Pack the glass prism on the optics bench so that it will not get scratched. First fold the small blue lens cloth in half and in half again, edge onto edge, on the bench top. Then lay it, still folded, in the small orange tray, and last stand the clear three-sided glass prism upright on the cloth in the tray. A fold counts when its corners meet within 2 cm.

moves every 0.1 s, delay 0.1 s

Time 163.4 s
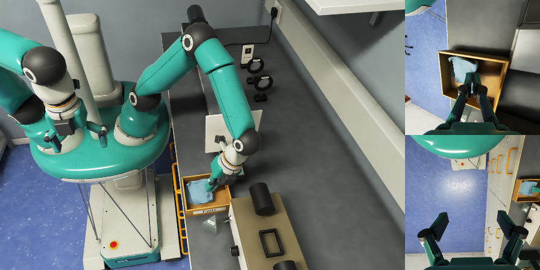C548 R427639365500600500599500516096e367589403 L508697374466594503592533518002e498602424

L501505501500500494500
hold
hold
L501499500500500499500
hold
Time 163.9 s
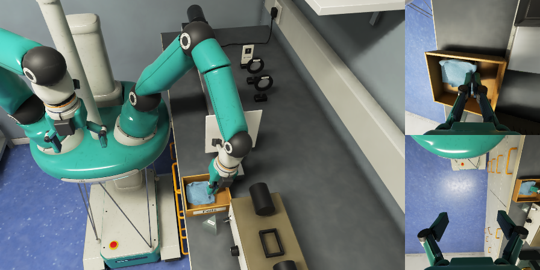C548 R427639365500600500599500516096e367589403 L508700374474597503595525518002e497601424

hold
hold
hold
L500499501500500499510
L500497501500501495500
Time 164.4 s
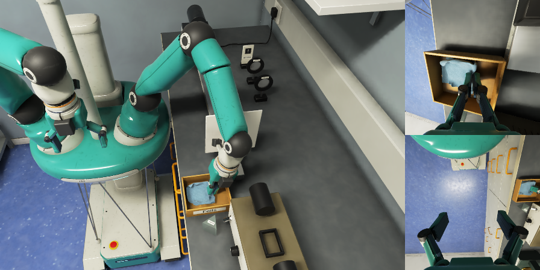C548 R427639365500600500599500516096e367589403 L509700373475597503595524518002e497601424

L501496501501501490516
L501496501501501487500
L501495500500501488504
L501489500500500492500
L501483500499500496504
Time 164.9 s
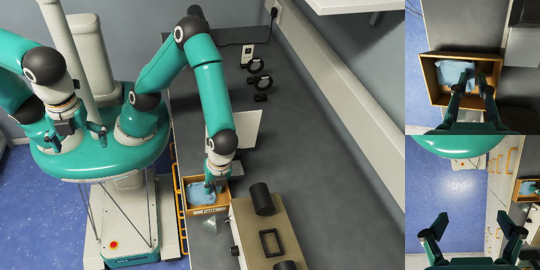C548 R427639365500600500599500516096e367589402 L509697374494600504598505517023e493597426

L499477497499500498500
L496475492499500498504
L489481485498500498500
L484489480498501498505
L484494481499501498500
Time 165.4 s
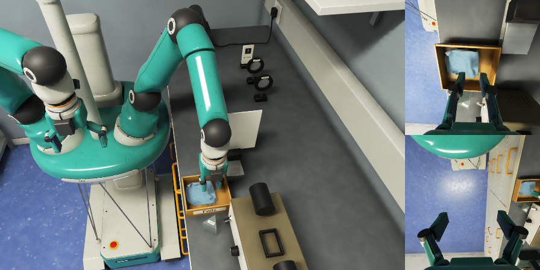C548 R427639365500600500599500516096e367589402 L506688369498600501599502516033e489595429

L487496486499500498500
L492497492
L496498496
hold
hold
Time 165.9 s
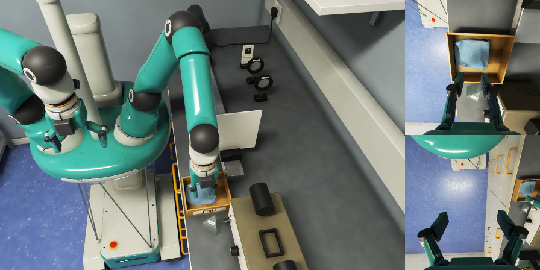C548 R427639365500600500599500516096e367589403 L501687363500600500599500516036e488595425

hold
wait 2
L499509497500500499497
L497518494
L497524494500500498500
L498523496500500499497
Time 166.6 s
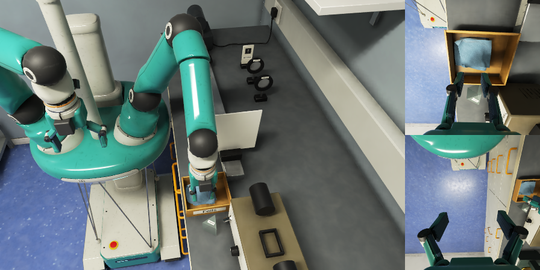C548 R427639365500600500599500516096e367589403 L501691362501600501599499516035e489596423

L499518499
L500512500
L500509501
L500509501
hold
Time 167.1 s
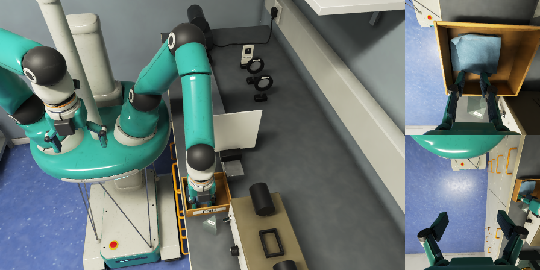C548 R427639365500600500599500516096e367589403 L500700361502600501599498516032e490599418

hold
hold
L500502501500500499504
L501502501
hold
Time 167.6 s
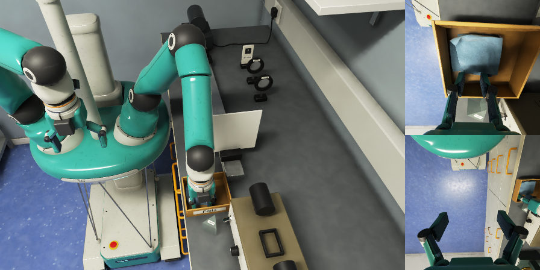C548 R427639365500600500599500516096e367589403 L500701361502600500599498516035e491599417

hold
L501501501500500500505
L502501501
L503501501500500500505
L503501501
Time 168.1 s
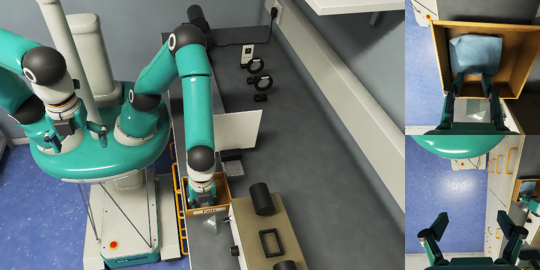C548 R427639365500600500599500516096e367589403 L501701361502600501599498516045e491599417

L503501501
hold
L502501501
hold
hold
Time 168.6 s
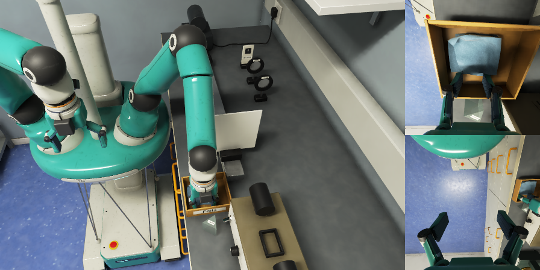C548 R427639365500600500599500516096e367589403 L502702361502600500599498516046e491600417

hold
L501493501500500500497
L501484501500500501495
L500475501
L500470502
L501473503500500501500
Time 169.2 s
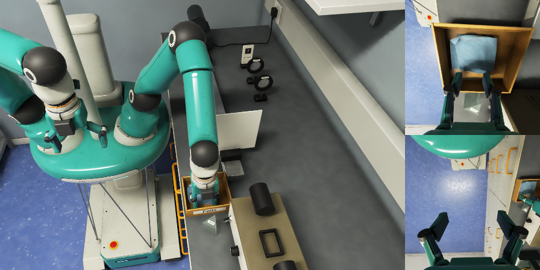C548 R427639365500600500599500516096e367589403 L502694361501600500599499516042e489597422

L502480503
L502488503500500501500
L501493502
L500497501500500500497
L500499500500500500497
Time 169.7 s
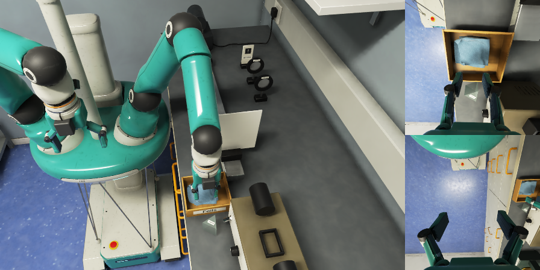C548 R427639365500600500599500516096e367589402 L503687363500600500599500516042e488595425

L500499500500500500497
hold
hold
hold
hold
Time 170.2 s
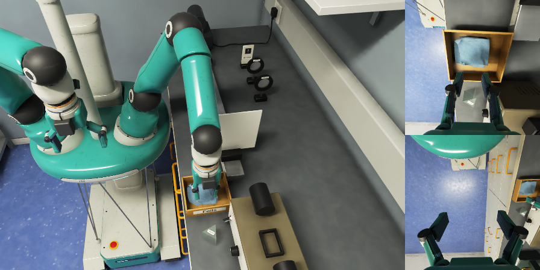C548 R427639365500600500599500516096e367589403 L503687363500600500599500516039e488595425

hold
L497509497498500499494
L495518495496500498492
L495523495
L497522497497500499500
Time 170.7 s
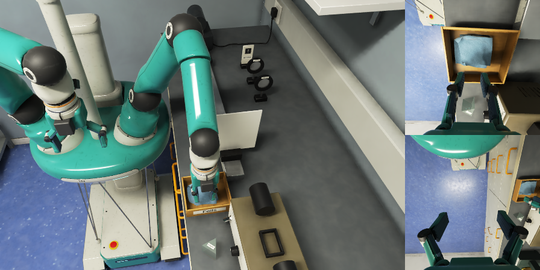C548 R427639365500600500599500516096e367589403 L502692361502600497599499516031e489596422

L498518499
L499512501
L500509501
L500509501
hold
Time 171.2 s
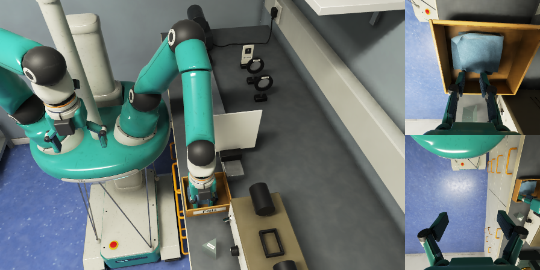C548 R427639365500600500599500516096e367589403 L501701361502600495599499516031e491598419

hold
L500502501
hold
L500502501500500500503
hold
L501502501500500500507
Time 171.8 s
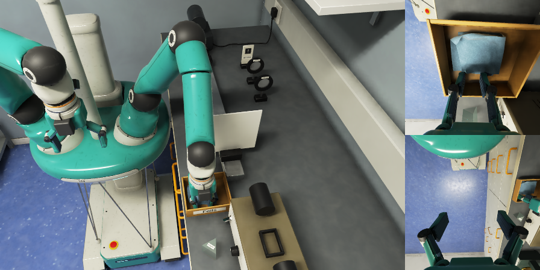C548 R427639365500600500599500516096e367589403 L501701361502600495599499516033e491598420

hold
L502501501500500500504
L503501501
L503501501500500500504
L503501501
